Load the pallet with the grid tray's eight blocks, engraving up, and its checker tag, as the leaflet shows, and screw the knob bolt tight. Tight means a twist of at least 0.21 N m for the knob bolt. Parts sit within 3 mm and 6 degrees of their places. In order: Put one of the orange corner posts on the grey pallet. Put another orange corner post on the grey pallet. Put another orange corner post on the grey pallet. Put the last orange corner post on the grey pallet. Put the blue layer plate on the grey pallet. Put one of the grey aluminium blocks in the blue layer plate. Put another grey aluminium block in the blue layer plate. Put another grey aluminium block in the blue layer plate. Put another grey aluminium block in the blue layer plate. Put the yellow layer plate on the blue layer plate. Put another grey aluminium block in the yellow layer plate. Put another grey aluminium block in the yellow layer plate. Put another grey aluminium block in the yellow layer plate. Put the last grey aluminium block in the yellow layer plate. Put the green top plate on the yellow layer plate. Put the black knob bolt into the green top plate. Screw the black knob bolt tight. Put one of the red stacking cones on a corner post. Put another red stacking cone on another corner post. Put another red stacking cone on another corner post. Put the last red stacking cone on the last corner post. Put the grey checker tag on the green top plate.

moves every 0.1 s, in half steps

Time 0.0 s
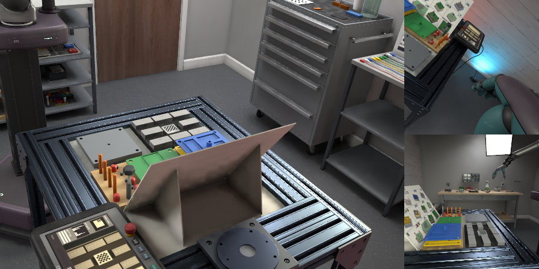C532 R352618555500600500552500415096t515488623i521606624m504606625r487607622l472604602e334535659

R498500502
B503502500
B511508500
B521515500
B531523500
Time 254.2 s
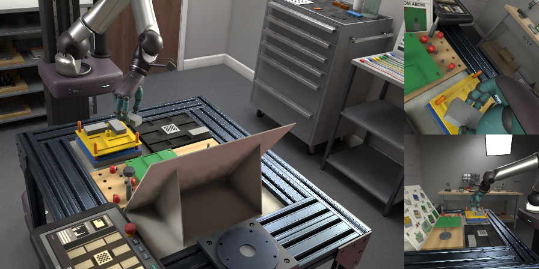C532 R459674536501600499442499419028t515525624i524568625m506568625r490543556l478542551e451593642

R419498442498542500500
R421502444498542500500
R427504447500540500500
R436510454500534500500
R449518462500528500500
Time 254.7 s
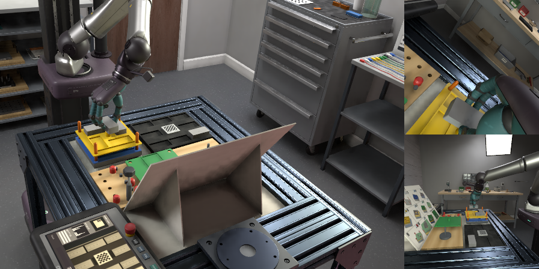C532 R444675525500600498422499438028t515525624i524568625m506568625r490543556l478542551e456598630

R463526475500520500500
R476530482
R487532492500506500500
R490530497
R494522499
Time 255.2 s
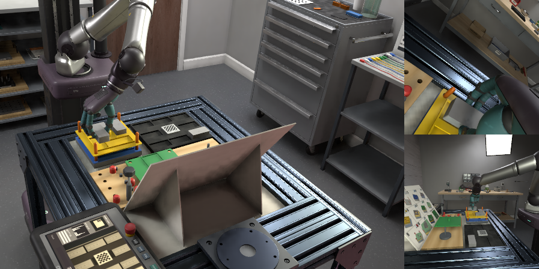C532 R439680521500600498416499445028t515525624i524568625m506568625r490543556l478542551e459602624

R494514499
R496506499
hold
hold
hold
R496500497
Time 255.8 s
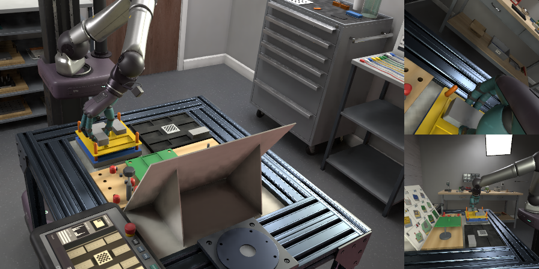C532 R439683521500600498416499446028t515525624i524568625m506568625r490543556l478542551e460602623

R497502495i498484495
R495504495
R496504497
R496504499
R494502499
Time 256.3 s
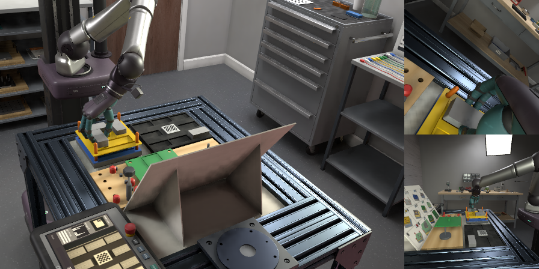C532 R439684520500600498416499446028t515524624i524567625m506568625r490543556l478542551e460603623

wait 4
R498498502
R498500502
hold
hold
R498498502
hold
R498498502
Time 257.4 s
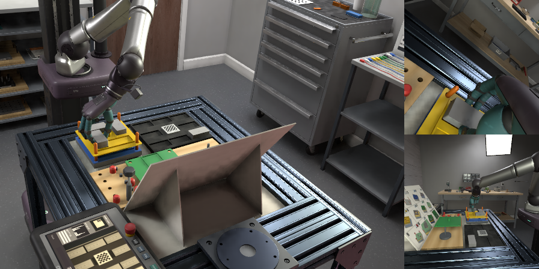C532 R438684520500600498416499446028t515524624i524567625m506568625r490543556l478542551e460603622

R500500502
hold
hold
R498502502
R496504501
R496506501
